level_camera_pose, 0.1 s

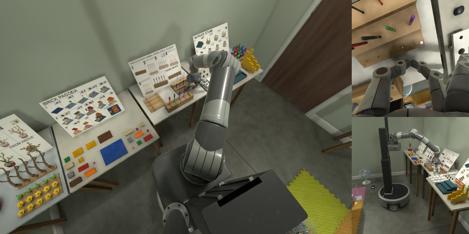R 147 889 811, 6 100 8, 98 -7 19, 0, tips 0 -11 176, 30 121 161, 0 8 178, -30 117 163. Base. Head -25 60. Camera 1709, 0 87 50, 100 0 0
R537722453506600508598493519000t500500500i500500500m500500500r500500500 B500500500 E500500

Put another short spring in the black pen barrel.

R537723453t500501500i500499500m500498499
